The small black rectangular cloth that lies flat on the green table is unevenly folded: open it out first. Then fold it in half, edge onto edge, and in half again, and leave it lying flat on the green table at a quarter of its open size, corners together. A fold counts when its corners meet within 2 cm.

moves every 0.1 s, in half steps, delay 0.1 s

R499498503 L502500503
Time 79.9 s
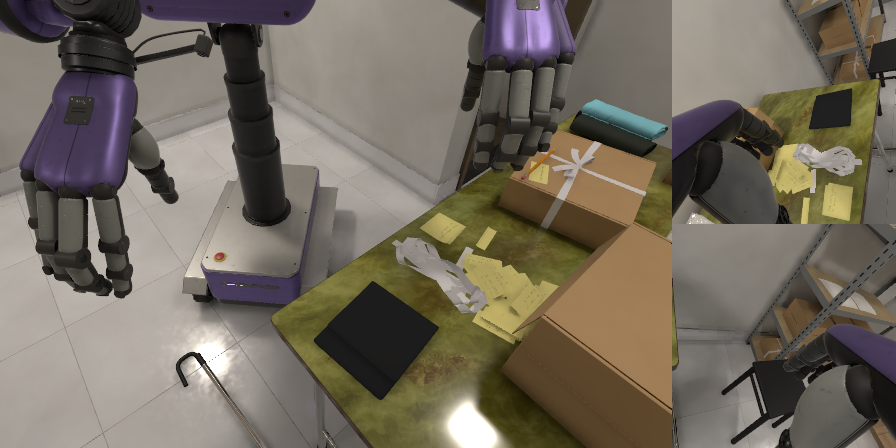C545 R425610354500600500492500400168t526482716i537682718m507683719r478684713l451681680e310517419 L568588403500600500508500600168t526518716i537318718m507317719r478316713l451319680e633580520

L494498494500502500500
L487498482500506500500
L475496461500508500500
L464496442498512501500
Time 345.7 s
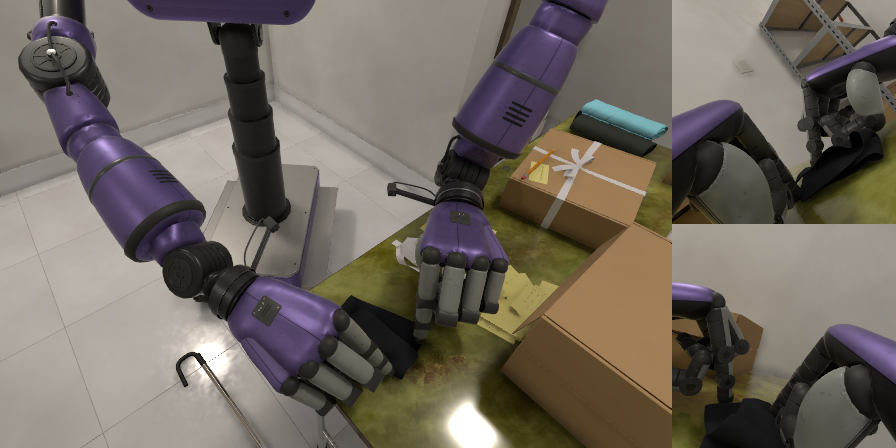C545 R520644313573565482543434438000t537577640i530584718m510576630r482570616l462568605e374576428 L540642328482572433518570569000t537423640i532426714m511424630r483430615l461432604e605508437

Ri500501500 L504494502i500504498e497510495
L506484503e513508511
L510470506503502498500e520492523
Ri499503501 L516460507510502497500i499499500e520472530
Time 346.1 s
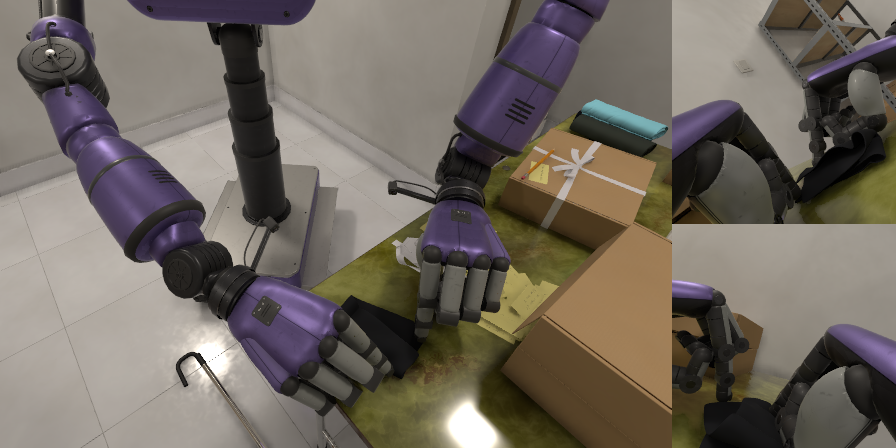C545 R520643313573565482543434438000t537577640i530582717m510576630r482570616l462568605e374576428 L541641328482572433518569570000t537423640i532428713m511424630r483430615l461432604e607508439

L518458510520502495500i498490504e524458541
L518458510524504493500i498488505e526454548
L522458513525504492500i498490504e519454544
L520462518526504494500i499496502e512458537
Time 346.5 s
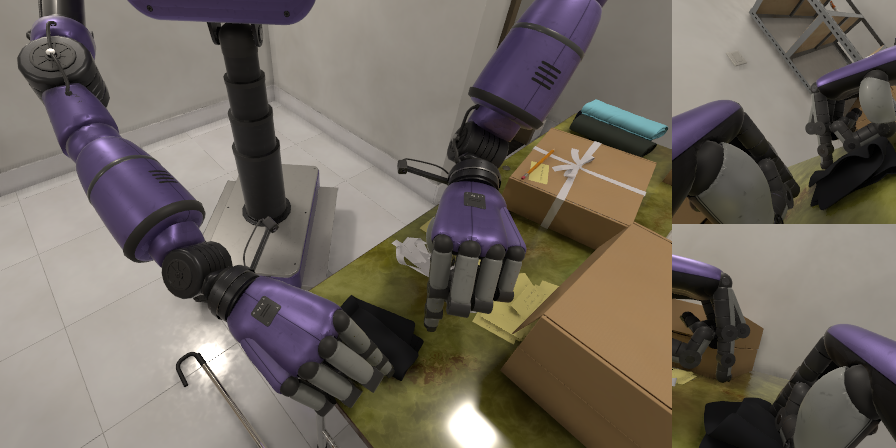C545 R520643313574565482543434438000t537577640i530584718m510576630r482570616l462568605e374576428 L544634330484580443522560577000t537423640i531420716m511424630r483430615l461432604e615499452

L518462519522502494500e507466528
L517470520518502494500e495468512
L512480521513500495500e485472495
Ri500499500 L508486514507500496500e480478482
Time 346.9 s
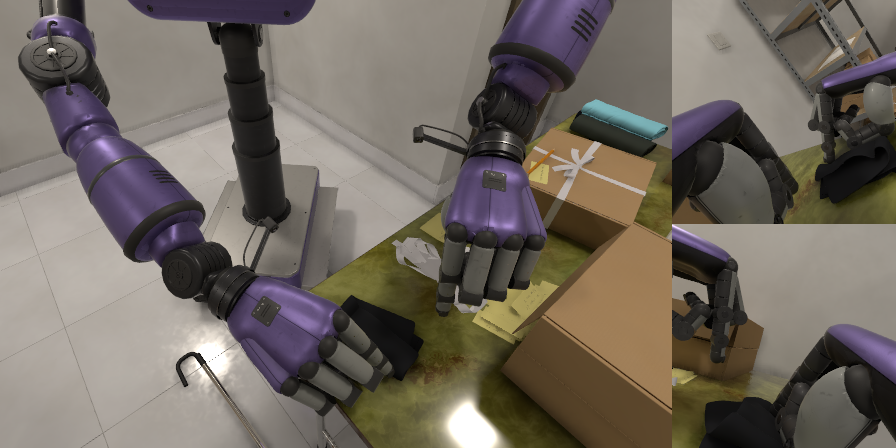C545 R520644314574565482543434438000t537577640i530585718m510576630r482570616l462568605e374576428 L548628335487590458526544586000t537423640i530416718m511424630r483430615l461432604e620490463

L505494509503500498500e476486470
L504498502e479498468
Le485508471
hold
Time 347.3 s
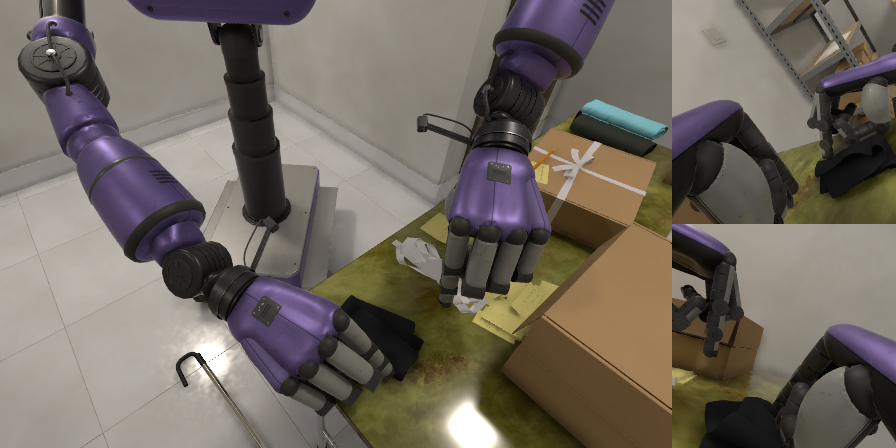C545 R520644313573565482543434438000t537577640i530585718m510576630r482570616l462568605e374576428 L549626337488591461526541587000t537423640i530416718m511424630r483430615l461432604e618486464

hold
R494496510i500498499
R494488510
R494480510
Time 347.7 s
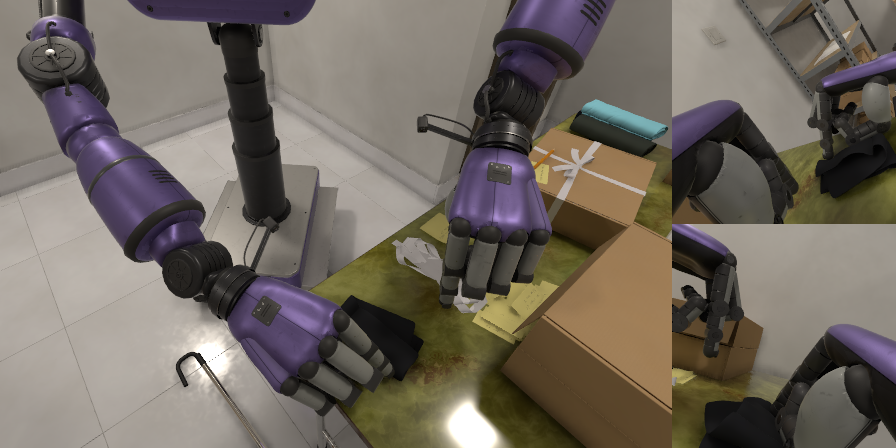C545 R520643313573566482543434438000t537577640i530585718m510576630r482570616l462568605e373576427 L549626337488591461526541587000t537423640i530416718m511424630r483430615l461432604e618486464

R496474514i500501501
R496478516i500502501
R495482519i500499500
R501492525i500499500
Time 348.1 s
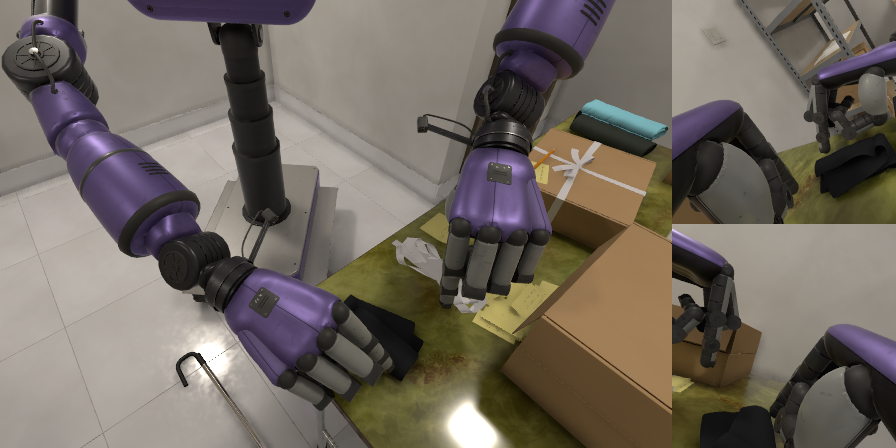C545 R520639314573566481543435438000t537577640i530585718m510576630r482570616l462568605e368575426 L549626337488591461526541587000t537423640i530416718m511424630r483430615l461432604e618486464

R506500526
R507514524
R503520517
R500520512
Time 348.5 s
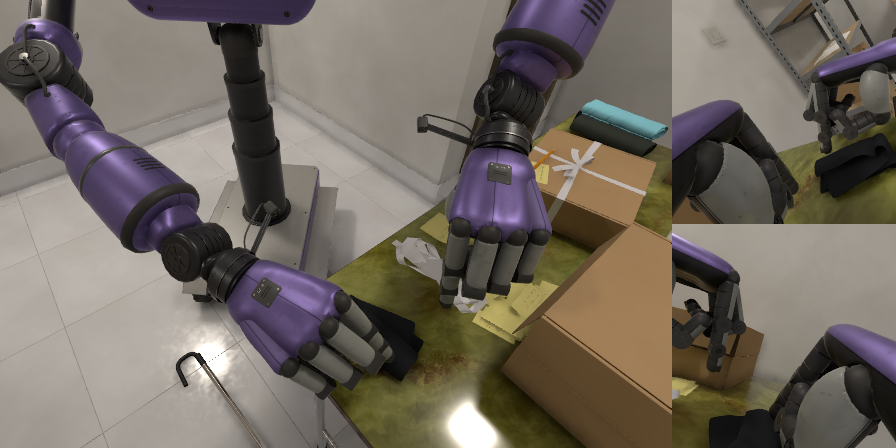C545 R520638317573566481543435438000t537577640i530582718m510576630r482570616l462568605e365577426 L549626337488591461526541587000t537423640i530416718m511424630r483430615l461432604e618486464

R498514508
R496510509
R496510509
R498512508
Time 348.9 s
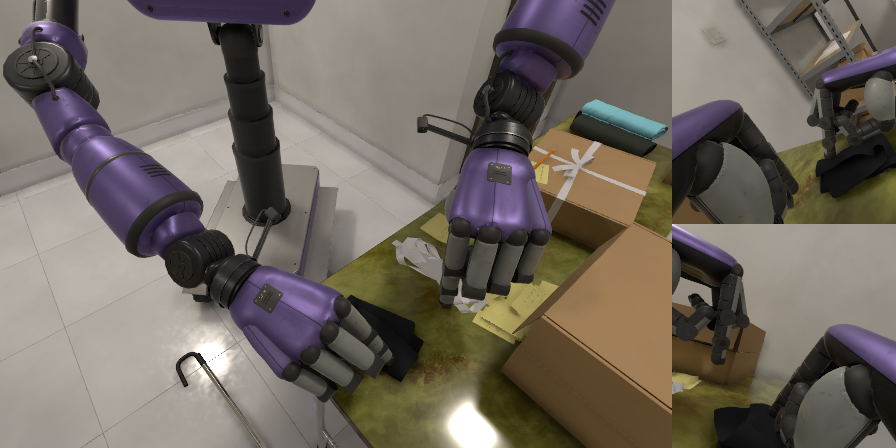C545 R521641317573565482543434438000t537577640i530582717m510576630r482570616l462568605e367579427 L549626337488591461526541587000t537423640i530416718m511424630r483430615l461432604e618486464

R499512510
R499510510
R499510510i500502501
R499510510
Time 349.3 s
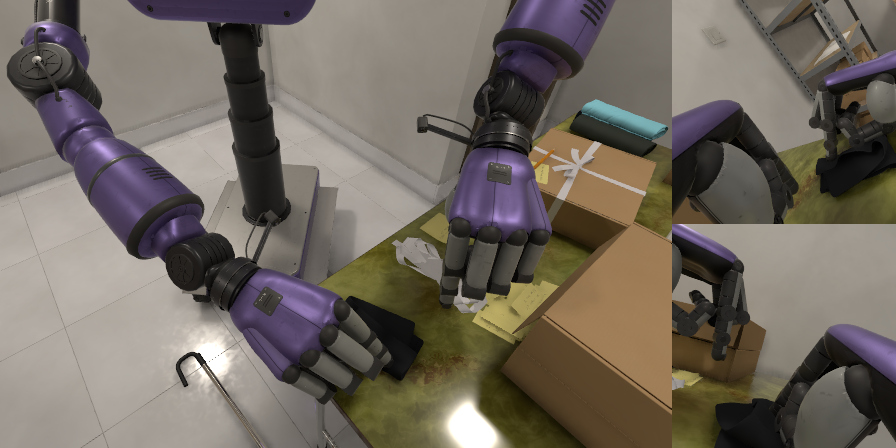C545 R520643317574565481543434438000t537577640i530583718m510576630r482570616l462568605e368579427 L549626337488591461526541587000t537423640i530416718m511424630r483430615l461432604e618486464

hold
Ri499500500
hold
L501498502
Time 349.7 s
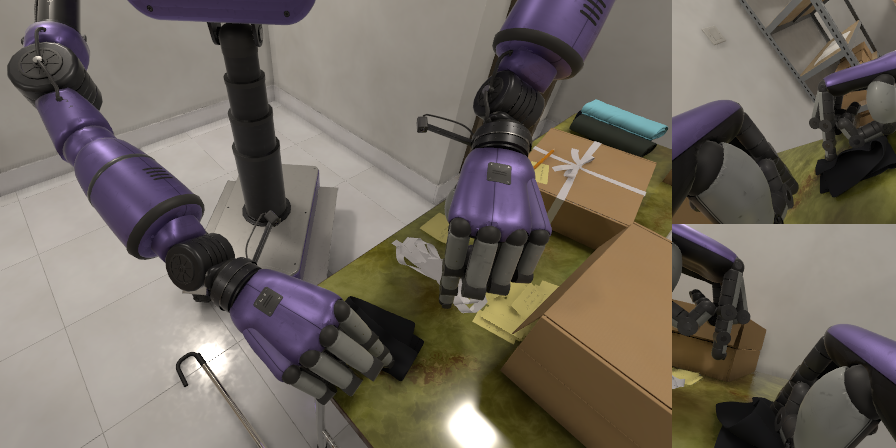C545 R520643317573565482543434438000t537577640i530585718m510576630r482570616l462568605e368579427 L549626337488591461526541587000t537423640i530416718m511424630r483430615l461432604e618486464

L497502499496500500500
Ri500499500 L492508498492498502500
L488516495486498504500
Ri500498499 L484522493481498504500
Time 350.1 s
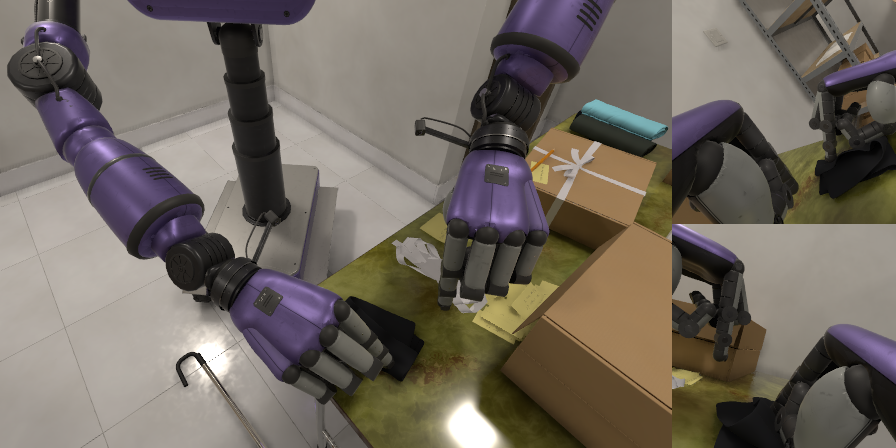C545 R520643317573565482543434438000t537577640i530585718m510576630r482570616l462568605e368579427 L548627336488590459526543586000t537423640i530416718m511424630r483430615l461432604e619488464

L483524491479498508500e504580463
L482524490477498509500e501580462
Ri500501500 L481522491479498508500e495578459
L482524492479498508500e487570454
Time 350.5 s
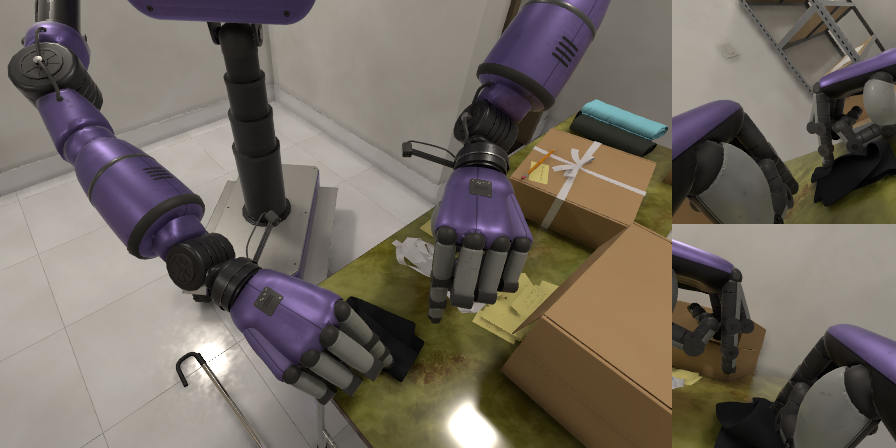C545 R521643317573565481543434438000t537577640i530585718m510576630r482570616l462568605e368579427 L544632332486583446523555580000t537423640i530416718m511424630r483430615l461432604e622502460

Ri500497499 L482522492481500507500e480562449
Ri499503501e537498508 L484526496485500506500e472552445
L484524496489500504500e456532433
Ri500501500 L486528499495500503500e439508420
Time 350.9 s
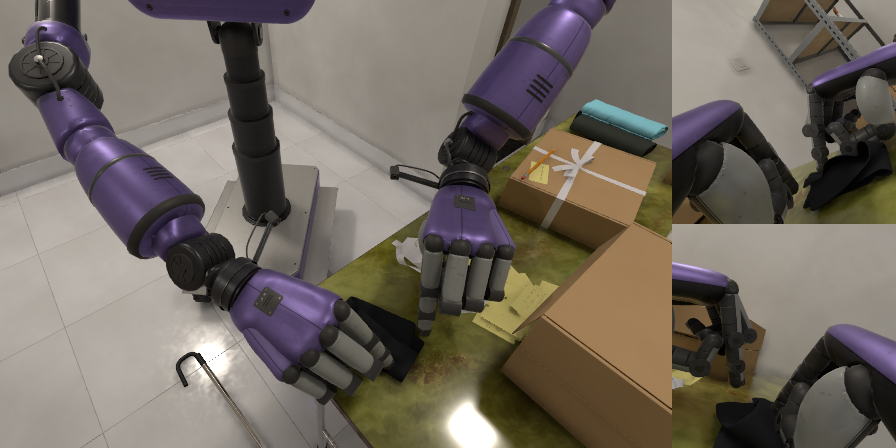C545 R521643317573565481543434438000t537577640i530585718m510576630r482570616l462568605e369579428 L540636330484575436519566573000t537423640i530416718m511424630r483430615l461432604e620513454

Ri499500500 L489518497497502502500e437492424
L496514500e449492442
Rt499499501 L501512502e454496450
R499506510i500496499 L500506500e456492454
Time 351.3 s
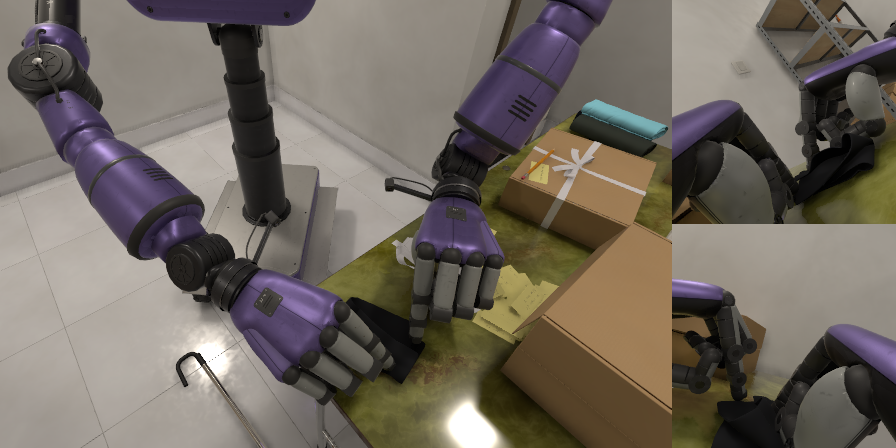C545 R520644317573565481543434438000t537577640i529589719m510576630r482570616l462568605e368580427 L538642329482573434519569570000t537423640i530416718m511424630r483430615l461432604e612513444

Ri501494498 L502508503e468502465
Ri501491497 L503504505e480504477
Ri502487495 L508504509e485506483
Rt501500500i502489496 L508502509
